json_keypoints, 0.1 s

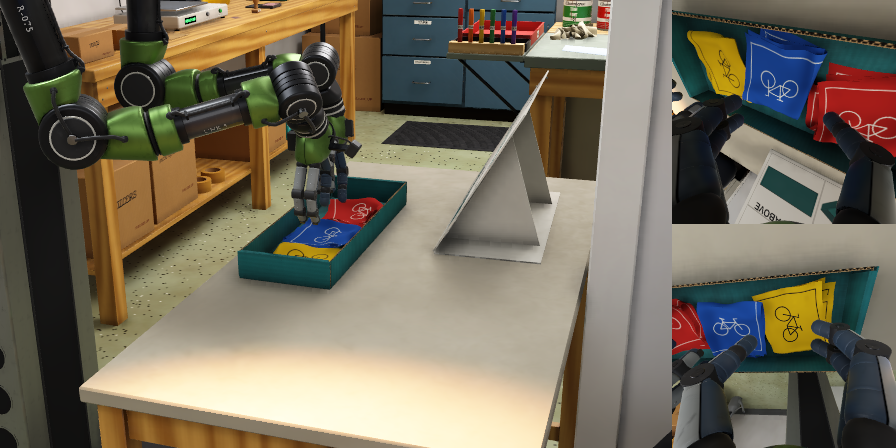R 455 77 105, 0 7 -100, 0 -100 -7, 60, tips 0 -39 145, 12 38 147, -12 38 147. L 428 240 83, 17 -43 -88, 0 90 -44, 89, tips 0 54 146, 12 -53 146, -12 -53 147. Base. Camera 1005 -1366 621, -32 89 -34, 94 33 -1
{"right": {"points": [455.4, 68.2, 224.5, 455.1, 116.2, 107.6, 455.3, 36.9, 102.0], "thumb": [0.0, -38.9, 145.2], "index": [11.5, 37.8, 146.6], "middle": [-11.5, 37.6, 146.6]}, "left": {"points": [407.4, 291.8, 189.1, 428.0, 288.9, 58.9, 428.4, 190.7, 107.1], "thumb": [0.0, 53.5, 145.9], "index": [11.5, -53.1, 146.4], "middle": [-11.5, -52.7, 146.5]}, "base": [0.0, 0.0, 0.000]}

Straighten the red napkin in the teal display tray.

{"right": {"points": [455.0, 68.2, 224.7, 454.8, 116.6, 107.8, 455.1, 36.6, 102.2], "thumb": [0.0, -39.0, 145.2], "index": [11.5, 37.6, 146.5], "middle": [-11.5, 38.4, 146.5]}, "left": {"points": [405.6, 287.5, 184.8, 426.2, 284.3, 54.7, 426.6, 186.4, 102.9], "thumb": [0.0, 53.6, 145.9], "index": [11.5, -53.3, 146.7], "middle": [-11.5, -53.3, 147.1]}, "base": [0.0, 0.1, 0.000]}
